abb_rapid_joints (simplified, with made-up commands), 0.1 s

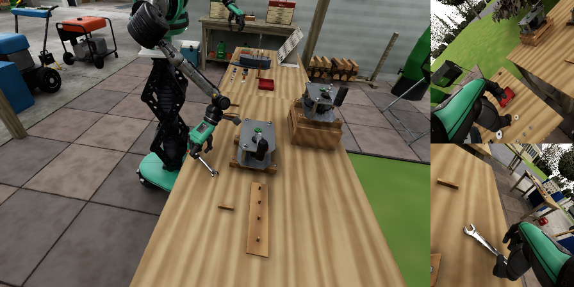R joints 1 86 -46 91 62 -77 154, 198 -601 879, 0 0 -100, -73 -68 0, 15, tips 17 25 107, 17 67 108, 6 43 75, -10 40 66, -21 39 60. L joints -4 147 -11 135 -41 7 171, 381 252 1173, 0 0 -100, -91 42 0, 36, tips 15 -22 124, 24 -72 125, 7 -73 125, -10 -40 66, -21 -39 60. Torso joints 424. Base. Camera 206 -1237 1447, 5 78 -62, 100 -2 5
T_ROB_R: MoveAbsJ [1.5,86.1,-46.5,90.8,61.6,-76.7,153.6], v10, fine, tool0;
T_ROB_R: g_MoveTo 15.4;
T_ROB_R: Set_thumb [16.6,24.6,106.6];
T_ROB_R: Set_index [17.2,66.8,107.6];
T_ROB_R: Set_middle [6.4,43.2,74.6];
T_ROB_R: Set_ring [-9.8,40.1,66.2];
T_ROB_R: Set_little [-21.5,38.8,59.8];
T_ROB_L: MoveAbsJ [-4.1,146.6,-10.7,134.9,-40.5,7.3,170.9], v10, fine, tool0;
T_ROB_L: g_MoveTo 35.7;
T_ROB_L: Set_thumb [14.6,-21.6,124.3];
T_ROB_L: Set_index [23.6,-71.8,125.4];
T_ROB_L: Set_middle [6.6,-72.7,125.2];
T_ROB_L: Set_ring [-9.9,-40.3,66.1];
T_ROB_L: Set_little [-21.5,-38.9,59.9];
Set_torso [423.8];
Set_base [0.0,0.0,0.0];

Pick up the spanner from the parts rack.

T_ROB_R: MoveAbsJ [3.5,82.6,-44.9,84.8,63.8,-80.0,153.6], v300, fine, tool0;
T_ROB_R: g_MoveTo 12.5;
T_ROB_R: Set_thumb [17.1,27.6,106.5];
T_ROB_R: Set_index [17.2,64.9,107.1];
T_ROB_R: Set_middle [6.4,43.2,74.7];
T_ROB_R: Set_ring [-10.5,40.2,65.8];
T_ROB_R: Set_little [-20.9,38.8,59.7];
T_ROB_L: g_MoveTo 35.4;
T_ROB_L: Set_thumb [14.7,-21.7,123.9];
T_ROB_L: Set_index [24.1,-71.0,125.2];
T_ROB_L: Set_middle [6.3,-73.4,124.8];
T_ROB_L: Set_ring [-9.9,-40.4,65.8];
T_ROB_L: Set_little [-21.3,-38.9,59.9];
